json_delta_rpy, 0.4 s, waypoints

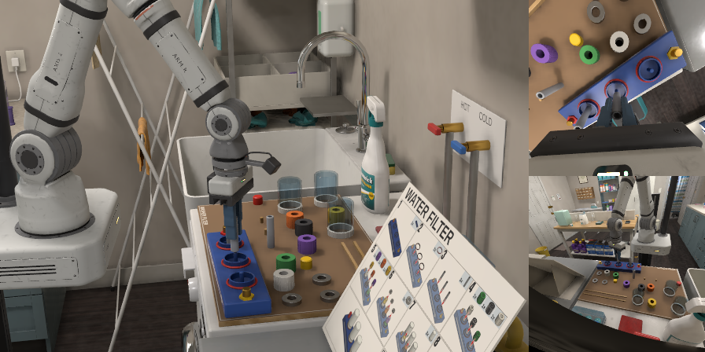R 437 -145 111, 0 0 -100, -39 -92 0, 15. Base. Camera 450 -1549 708, 3 94 -33, 100 -5 -3

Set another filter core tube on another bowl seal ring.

{"arm": {"position": {"x": 0.1, "y": 0.4, "z": -2.7}, "grip": 0.00}, "base": {"forward": 0.2, "left": 0.0, "turn_left": 0.0}}
